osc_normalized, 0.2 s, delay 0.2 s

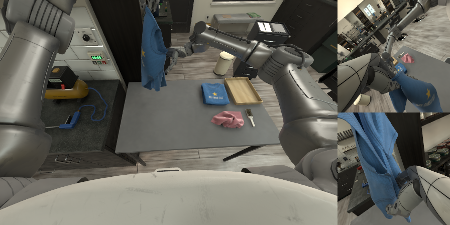R 664 1 294, -58 58 -57, 71 71 0, 47, tips 13 19 134, 25 83 135, 6 82 136, -12 83 131. L 700 47 524, 0 0 -100, 26 97 0, 0, tips 17 -44 135, 24 -56 136, 8 -55 136, -11 -52 132. Base. Camera 128 -4 681, 54 -3 -84, -5 -100 0

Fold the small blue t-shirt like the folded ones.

[-0.001, 0.003, -0.001, 0.000, 0.000, 0.000, 0.09, 0.000, 0.000, 0.000, 0.000, 0.000, 0.000, 0.000, 0.000, 0.000, 0.000, 0.000, 0.000, 0.002, 0.000, -0.001, 0.000, 0.000, 0.000, 1.00, 0.000, 0.000, 0.000, 0.000, 0.000, 0.000, 0.000, 0.000, 0.000, 0.000, 0.000, 0.000, 0.000, 0.000, 0.000]
